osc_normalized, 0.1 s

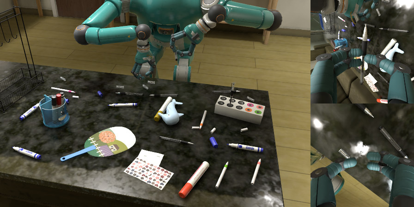R 456 -47 510, 0 0 -100, 78 -63 0, 19, tips 0 -19 129, 12 16 130, -12 16 130. L 537 109 701, 15 -69 -71, -15 69 -70, 2, tips 0 12 129, 12 -7 130, -12 -7 130. Base. Camera 1755 290 1277, -81 -17 -57, -21 98 0

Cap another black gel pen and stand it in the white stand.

[0.000, 0.004, -0.068, -0.001, 0.000, -0.007, 0.71, 0.000, 0.000, 0.000, 0.000, 0.009, 0.005, 0.000, 0.014, 0.007, 0.000, 0.000, 0.000, 0.000, 0.000, 0.000, 1.00, 0.000, 0.000, 0.000, 0.000, 0.000, 0.000, 0.000, 0.000, 0.000, 0.000, 0.000, 0.000]
